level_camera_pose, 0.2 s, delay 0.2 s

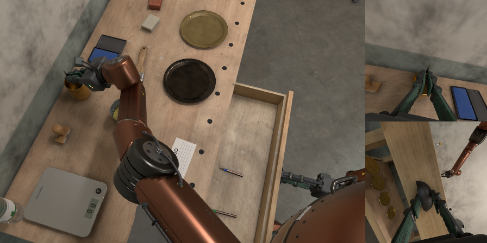R 391 1065 263, -96 0 28, 0 -100 0, 32. L -360 844 547, -77 57 29, 36 1 93, 6. Camera 1113, 2 91 41, 100 -2 0
R598766316404500528500400500032 L410711387423557529536501593006

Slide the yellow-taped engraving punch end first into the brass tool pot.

R598766315404500528500400500000 L410714387423557530536501593001
